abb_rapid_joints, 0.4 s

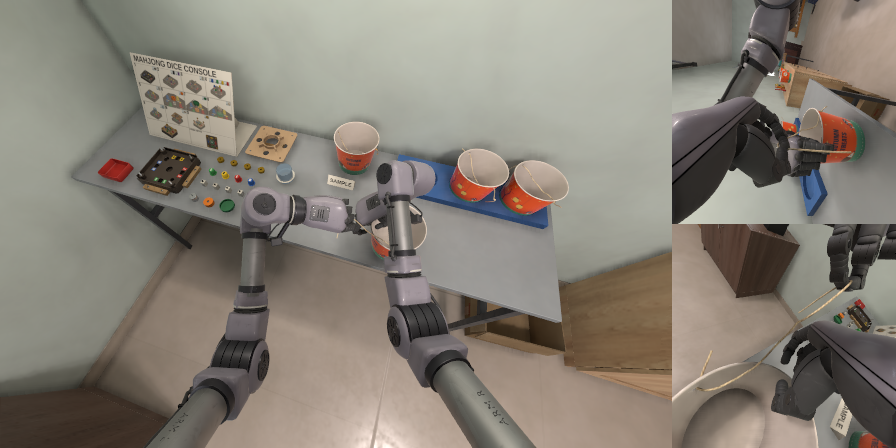R joints 39 -12 72 22 -110 -82, 562 -102 925, 1 -13 -99, -13 98 -13, 12, tips 15 27 108, 23 65 110, 5 44 74, -11 40 66, -27 37 59. L joints 25 -6 84 -123 89 66, 541 -26 1033, 52 -47 -72, 43 87 -25, 0, tips 14 -42 109, 21 -49 110, 5 -45 62, -12 -43 56, -28 -40 51. Torso joints 501. Base. Head 0 62. Camera 224 0 1596, 47 0 -88, 0 -100 0
T_ROB_R: MoveAbsJ [38.8,-11.9,71.9,21.8,-110.1,-82.3], vmax, fine, tool0;
T_ROB_R: g_MoveTo 12.1;
T_ROB_R: Set_thumb [15.3,27.5,108.2];
T_ROB_R: Set_index [22.6,65.5,109.9];
T_ROB_R: Set_middle [5.0,43.6,74.5];
T_ROB_R: Set_ring [-11.3,40.0,65.8];
T_ROB_R: Set_little [-27.0,37.4,59.3];
T_ROB_L: MoveAbsJ [25.5,-6.0,84.2,-122.6,89.3,66.4], vmax, fine, tool0;
T_ROB_L: g_MoveTo 0.0;
T_ROB_L: Set_thumb [14.2,-42.0,108.6];
T_ROB_L: Set_index [21.0,-48.9,109.6];
T_ROB_L: Set_middle [5.0,-45.1,62.5];
T_ROB_L: Set_ring [-11.8,-42.8,55.9];
T_ROB_L: Set_little [-27.7,-40.0,51.1];
Set_torso [501.4];
Set_base [0.0,0.0,0.0];
Set_head [0.1,62.1];

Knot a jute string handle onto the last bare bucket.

T_ROB_R: MoveAbsJ [38.1,-11.4,69.9,21.7,-107.7,-83.7], vmax, fine, tool0;
T_ROB_R: g_MoveTo 12.0;
T_ROB_R: Set_thumb [15.4,27.3,108.2];
T_ROB_R: Set_index [22.1,65.6,109.8];
T_ROB_R: Set_middle [5.0,43.3,73.8];
T_ROB_R: Set_ring [-11.5,40.1,65.6];
T_ROB_R: Set_little [-27.3,37.7,58.9];
T_ROB_L: Set_thumb [16.0,-48.7,104.6];
T_ROB_L: Set_index [20.1,-42.1,105.2];
T_ROB_L: Set_middle [5.0,-44.9,62.7];
T_ROB_L: Set_ring [-11.7,-42.8,56.0];
T_ROB_L: Set_little [-27.3,-39.3,51.6];
